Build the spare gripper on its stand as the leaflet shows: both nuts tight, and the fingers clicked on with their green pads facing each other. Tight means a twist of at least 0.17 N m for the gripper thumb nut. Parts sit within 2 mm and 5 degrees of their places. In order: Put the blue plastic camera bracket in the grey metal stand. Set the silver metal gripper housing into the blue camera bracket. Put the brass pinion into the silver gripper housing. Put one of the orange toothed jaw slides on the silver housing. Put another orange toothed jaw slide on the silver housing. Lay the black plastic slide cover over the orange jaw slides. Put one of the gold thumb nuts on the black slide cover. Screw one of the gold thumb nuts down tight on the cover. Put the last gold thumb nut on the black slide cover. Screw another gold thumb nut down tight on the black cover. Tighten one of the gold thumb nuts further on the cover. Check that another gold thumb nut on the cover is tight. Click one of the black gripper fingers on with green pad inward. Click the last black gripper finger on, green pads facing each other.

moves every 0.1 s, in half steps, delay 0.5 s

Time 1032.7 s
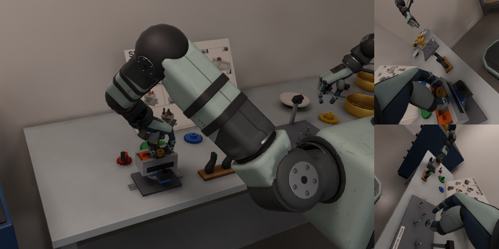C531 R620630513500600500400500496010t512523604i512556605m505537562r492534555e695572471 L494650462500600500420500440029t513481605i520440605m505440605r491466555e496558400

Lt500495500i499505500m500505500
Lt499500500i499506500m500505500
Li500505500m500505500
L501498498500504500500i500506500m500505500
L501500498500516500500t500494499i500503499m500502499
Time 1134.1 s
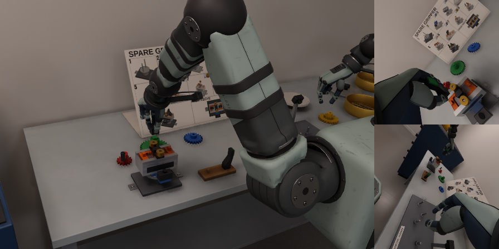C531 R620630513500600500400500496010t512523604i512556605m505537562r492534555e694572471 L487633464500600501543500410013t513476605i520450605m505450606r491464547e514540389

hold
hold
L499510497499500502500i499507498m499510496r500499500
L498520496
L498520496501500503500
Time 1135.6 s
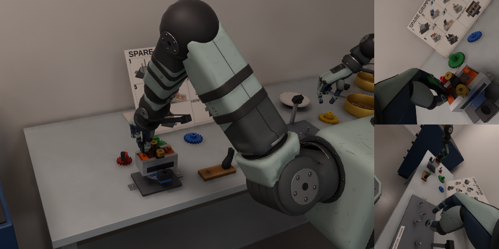C531 R620630513500600500400500496010t512523604i512556605m505537562r492534555e694572471 L482647463498600501543502410013t513476605i520450606m505450606r491463547e506546394

L499508497
L499506497t500484495m500510495
hold
hold
hold
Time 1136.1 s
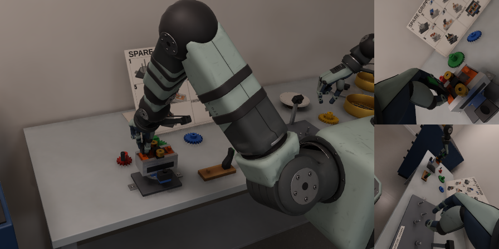C531 R620630513500600500400500496010t512523604i512556605m505537562r492534555e694572471 L482648463498600501543502410013t513476605i520450606m505450606r491463547e506547395

hold
L501500498
L499504497503500499500
L499506497
L499508497
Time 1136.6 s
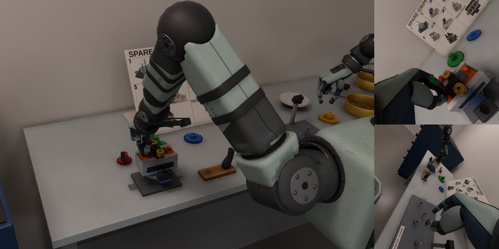C531 R620630513500600500400500496010t512523604i512556605m505537562r492534555e695572471 L482649463498600501543502410013t512476605i520450606m506450606r491463547e505547395

L501510498
L501508498
hold
L499506497
hold
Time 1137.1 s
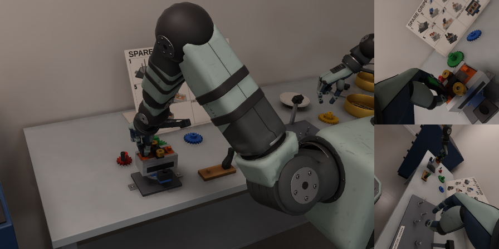C531 R620630513500600500400500496010t512523604i512556605m505537562r492534555e695572471 L482650463499600502543502410013t512476605i520450606m506451606r491463547e504548395

hold
L500500496
L500496496i500505498
L500494496
L500492496
L501492498
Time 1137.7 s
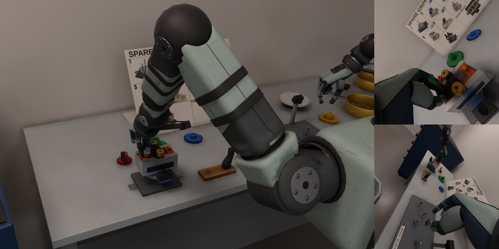C531 R620630513500600500400500496010t512523604i512556605m505537562r492534555e694572471 L482651463499600503543503410013t512476605i520450606m506451605r491463547e504548396

hold
hold
L499498497
L499502497500500500500
L499504497
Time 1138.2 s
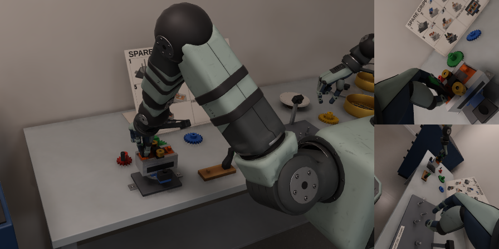C531 R619630513500600500400500496010t512523604i512556605m505537562r492534555e694572471 L482650463499600502543502410013t512476605i521450606m506450606r491463547e505548395

L501504498t501483494
hold
hold
Lt501487497i499504499m499508496
Lt500496499i500501500m500503499
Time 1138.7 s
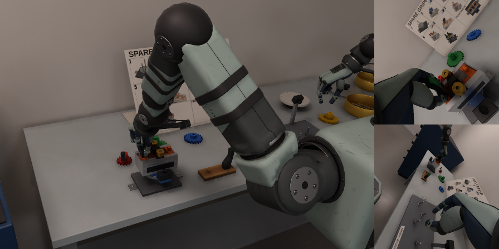C531 R620630513500600500400500496010t512523604i512556605m505537562r492534555e695572471 L482651463499600502543502410013t512476605i521450605m506450606r491463547e504548396

Lt500501500i500499500m500499500
hold
Lt500501500i500499500m500499500
Li500499500m500499500
Lt500503500i500497500m500497500
Lt500507500i500492500m500492500r500501502
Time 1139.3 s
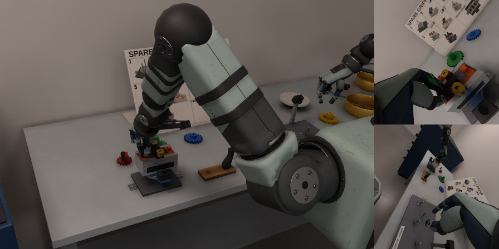C531 R620630513500600500400500496010t512523604i512556605m505537562r492534555e694572471 L482651463499600502543502410015t512477605i521449606m506449606r491463547e504548396

Lt500507500i500491500m500490500r500502505
Lt500504500i499493500r501502505
Lt501500500m499497499r501502506
hold
hold
Lr500500501
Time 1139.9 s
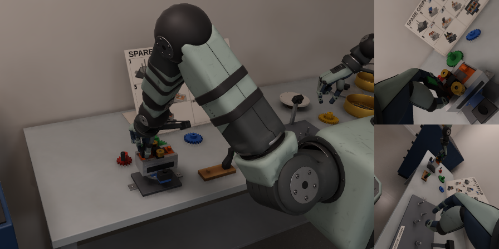C531 R620630513500600500400500496010t512523604i512556605m505537562r492534555e694572471 L482651463499600502543502410026t512482605i521443606m506443606r491464548e504548396

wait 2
L499476497t500501500i500499500m500499500
L500448496
L502424497
L507414497
L526428507
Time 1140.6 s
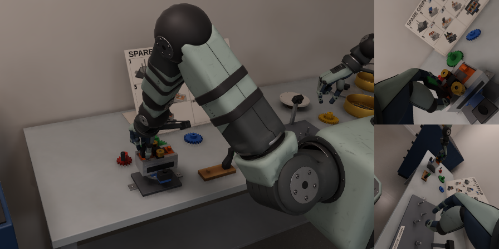C531 R620630513500600500400500496010t512523604i512556605m505537562r492534555e695572471 L482651463499600502543502410032t513483605i520438606m505439605r492466555e504548396

L553456516498500499500
L576490525
L588510528
L593522528500498500500
L595524529500498500500
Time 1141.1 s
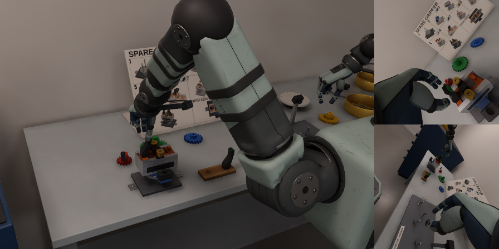C531 R620630513500600500400500496010t512523604i512556605m505537562r492534555e695572471 L485634464499600502543503410034t513484605i520437606m505438605r492466555e513540388

L593524528e545500557
L591524527e549504555
L591526527498500499500
L590526529
L590526529
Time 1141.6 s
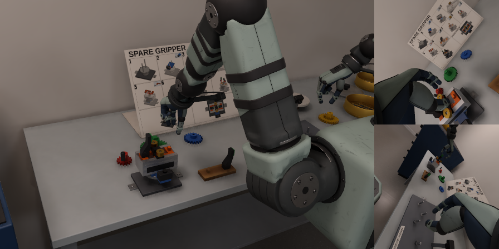C531 R620630513500600500400500496010t512523604i512556605m505537562r492534555e694572471 L507636472499600501544501410034t513484605i520437606m505438605r492466555e526536399

L585528526501498498500e547520550
L569536521e524528549
L547540515e502532548
L525544508500500500500e487534546
L506538501e487530537
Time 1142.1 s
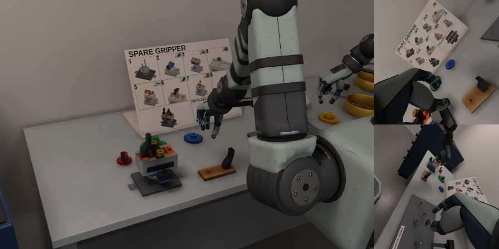C531 R620630513500600500400500496010t512523604i512556605m505537562r492534555e694572471 L532643480499600500544500410034t513484605i520437606m505438605r492466555e542539413

L499522497
hold
L500500496
hold
hold
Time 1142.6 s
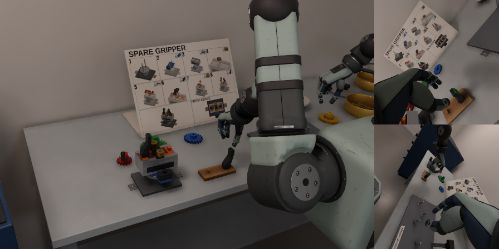C531 R620630513500600500400500496010t512523604i512556605m505537562r492534555e694572471 L544653484500600500545500411034t513484605i520437606m505438605r492466555e544545423

hold
L497500498
hold
L497498498
hold
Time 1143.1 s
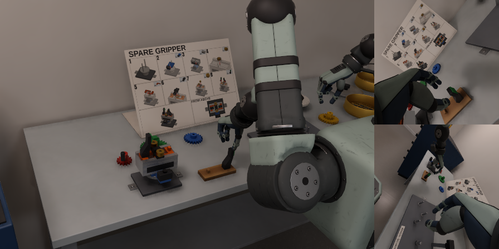C531 R620630513500600500400500496010t512523604i512556605m505537562r492534555e694572471 L544655483500600500545500411034t513484605i520437606m505438605r492466555e544547425

hold
hold
L500510496
L500524496
L498536496
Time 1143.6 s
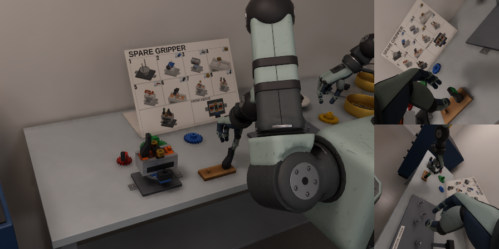C531 R620630513500600500400500496010t512523604i512556605m505537562r492534555e694572471 L543655484500600500545500411034t513484605i520437606m505438605r492466555e543547425

L498542499
L499546497
L499544497e487538534
L498538499e472538530
L498534499e478536524
L498528496
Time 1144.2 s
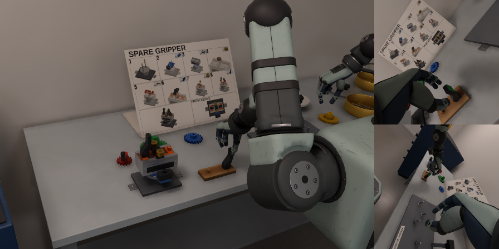C531 R620630513500600500400500496010t512523604i512556605m505537562r492534555e694572471 L543661483500600500545500411034t513484605i520437606m505438605r492466555e543551430

L499520497
L501510498
hold
hold
hold
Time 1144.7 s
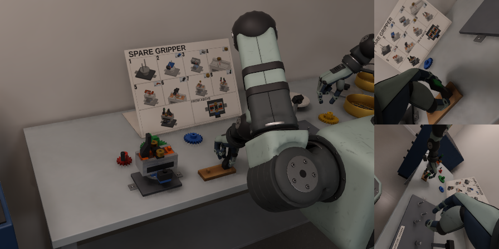C531 R620630513500600500400500496010t512523604i512556605m505537562r492534555e694572471 L543672483500600500545500410034t513484605i520437606m505438605r492466555e540560436

Lt500496500i500504500m500503500
Lt500495500i500506500m500504500
Lt500495500i500506500m500504500
Lt500495500i500506500m500504500
Lt500496500i500506500m500504500
Lt500496500i500506500m500504500
Lt500496500i500506500m500504500
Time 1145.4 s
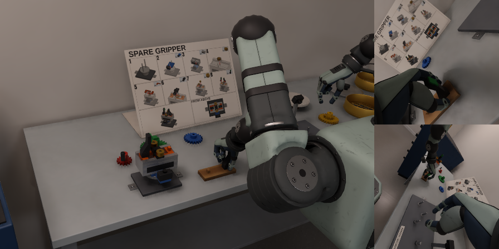C531 R620630513500600500400500496010t512523604i512556605m505537562r492534555e694572471 L543673483500600500545500410033t513483605i520438606m505438605r492466555e540561437

Lt500501500m500504500
Li500501499m500504500
Lm500505500
Lm500505500
Lt500494499i499504499m500501499
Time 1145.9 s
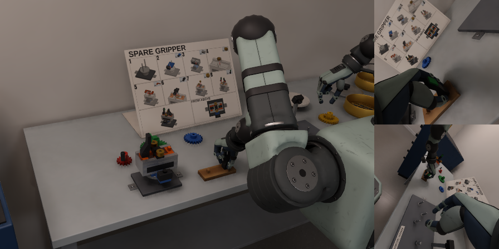C531 R620630513500600500400500496010t512523604i512556605m505537562r492534555e694572471 L543673483500600500545500410018t513477605i520448606m505445605r492466555e540561437

Lt500487497i499507499m500502498r500499499
Lt501482495i499509498m500505497r500500497
Li499509497m500507497
Lt502484495i498510497m500508497r500500498
L499500497r500500498
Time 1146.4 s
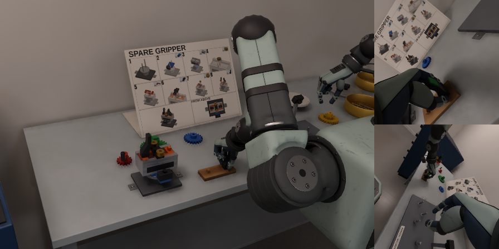C531 R620630513500600500400500496010t512523604i512556605m505537562r492534555e694572471 L543673484500600500545500411016t513478605i520449605m505450606r492466555e540561437

Lr500500498
Lr500500498
hold
Li498510496r500500498
L500500496
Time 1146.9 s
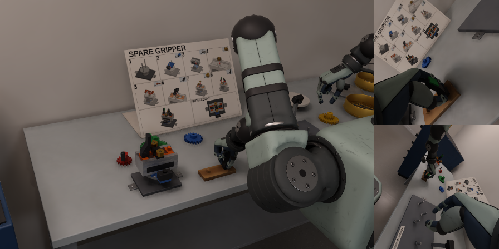C531 R620630513500600500400500496010t512523604i512556605m505537562r492534555e694572471 L543673483500600500545500411013t512476604i520451606m506449605r492466552e540561437

hold
Lt503484495r500499499
hold
hold
L500480496500506500500
L500462496500514500500r499499499
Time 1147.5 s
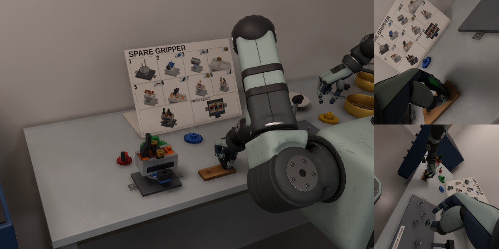C531 R620630513500600500400500496010t512523604i512556605m505537562r492534555e694572471 L543673483500600500545500411013t512476604i520451606m506449605r492466549e540561437

L500456496500524500500
L499462495500532500500
L491472495500538500500
L486478496500540500500
L481480496500538500500
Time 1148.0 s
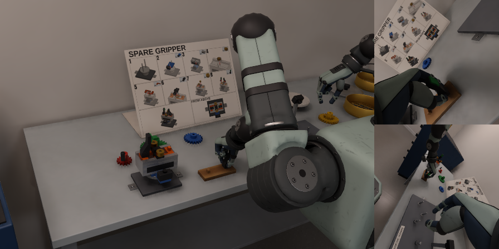C531 R620630514500600499400500496010t512523604i512556605m505537562r492534555e694572471 L543670483500600500540500409013t513476604i520450606m506450605r492465548e539558435

L481480493500538500500
L480480490501540498500
L480482490501540498500
L477482491500540500500
L477482491500540500500
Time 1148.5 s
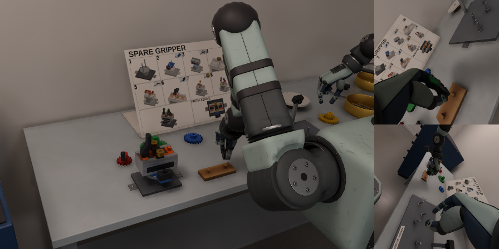C531 R620630513500600500400500496010t512523604i512556605m505537562r492534555e694572471 L541662483500600500509500400013t513476604i520451606m506450605r491464547e526553426

L477484491500540500500
L477484491500538500500
L476484490500538500500
L476482490500538500500
L476484490500540500500
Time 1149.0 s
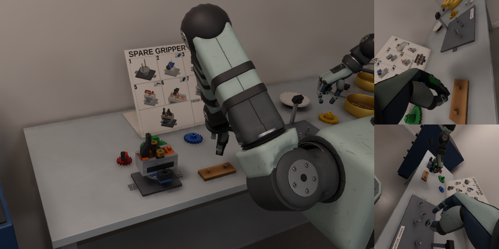C531 R620630513500600500400500496010t512523604i512556605m505537562r492534555e695572471 L536658481500600500477500403013t513476604i520451606m506450605r491464547e515553418

L476484490500540500500
L476484490500538500500
L476484490500538500500
L477484491500538500500
L477484491500538500500
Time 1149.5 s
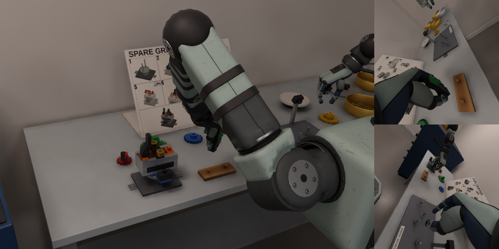C531 R620630513500600500400500496010t512523604i512556605m505537562r492534555e695572471 L529654479500600500441500419013t513476604i520451606m506450605r491464547e506554411

L475484492500538500500
L475484492500538500500
L477486491500538500500
L477484491500538500500
L476484490500538500500
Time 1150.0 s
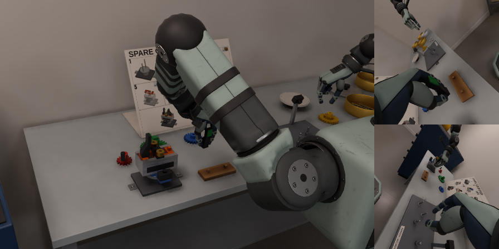C531 R620630513500600500400500496010t512523604i512556605m505537562r492534555e695572471 L523650477500600500416500445013t513476604i520451606m506450605r491464547e504556410

L476484490500538500500
L476484490500538500500
L477484491500538500500
L477484491500538500500
L477486491500540500500
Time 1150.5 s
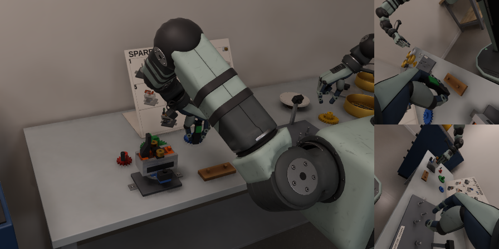C531 R620630513500600500400500496010t512523604i512556605m505537562r492534555e695572471 L517646475500600500403500478013t513476604i520451606m506450605r491464547e503559413

L476486490500540500500
L477486491500538500500
L478486489500538500500
L478488489500538500500
L477488491500538500500
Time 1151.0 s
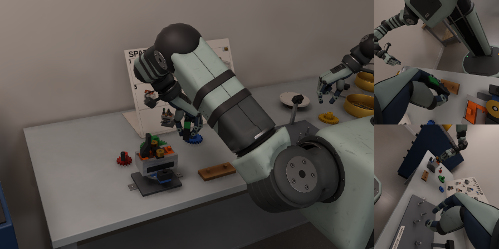C531 R620630513500600500400500496010t512523604i512556605m505537562r492534555e695572471 L511642474500600500400500510013t513476604i520451606m506450605r491464547e503561416

L479490492500538500500
L482492491500538500500
L482494491500538500500
L484498492499538502500
L488504493500538500500
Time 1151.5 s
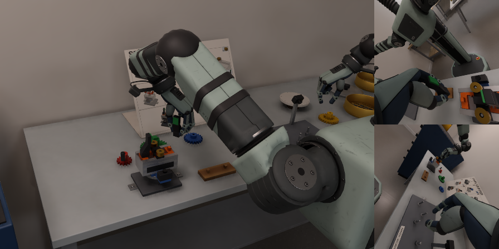C531 R620630513500600500400500496010t512523604i512556605m505537562r492534555e695572471 L505638472501600499412501547013t513476604i520451606m506450605r491464547e504566422

L494512494500534500500e519508523
L498518496500530500500e521510524
L499520497502522501500e515512521
L499520497502516501500e509516517
L499512497500508500500
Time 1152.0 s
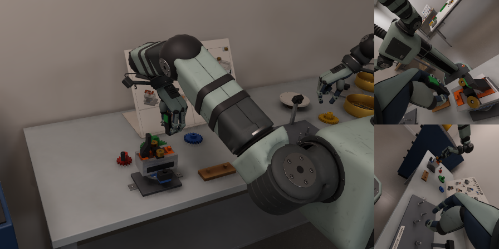C531 R620630513500600500400500496010t512523604i512556605m505537562r492534555e695572471 L500638471501600499434501575013t513476604i520451606m506450605r491464547e506570426

hold
L500500496500500500500
hold
hold
L501510498496504502500
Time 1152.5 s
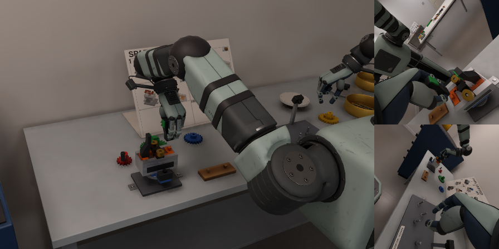C531 R620630513500600500400500496010t512523604i512556605m505537562r492534555e695572471 L500642471500600499449501586013t513476604i520451606m506450605r491464547e509571430

L501522498493508503500
L501524498
L499518497
L499510497499500502500
L499504497
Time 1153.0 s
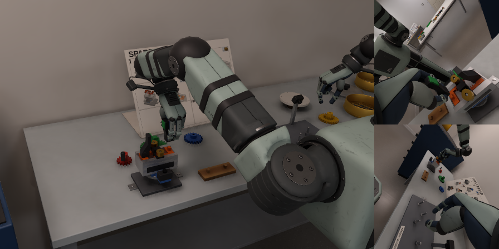C531 R620630513500600500400500496010t512523604i512556605m505537562r492534555e695572471 L500643470500600498450502587013t513476604i520451606m506450605r491464547e510572431

L499502497
hold
L500502496
L500502496
L499502497
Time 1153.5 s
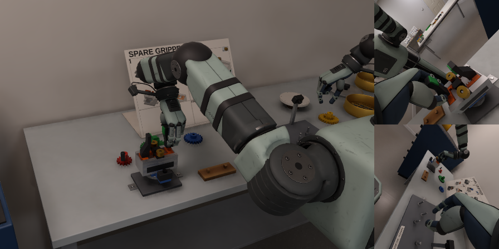C531 R620630513500600500400500496010t512523604i512556605m505537562r492534555e695572471 L500647471498600495453503588013t513476604i520451606m506450605r491464547e511575434

L499504497
L500506496
L500508496
hold
L499502497
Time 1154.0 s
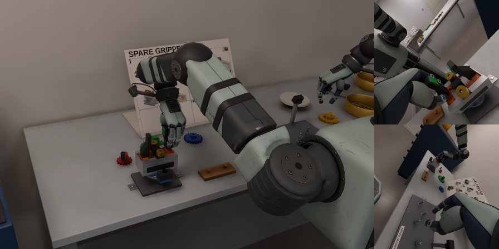C531 R620630513500600500400500496010t512523604i512556605m505537562r492534555e695572471 L500648471498600495453503588013t513476604i520451606m506450605r491464547e511575434

hold
hold
L500500496
L500504496
L499506497
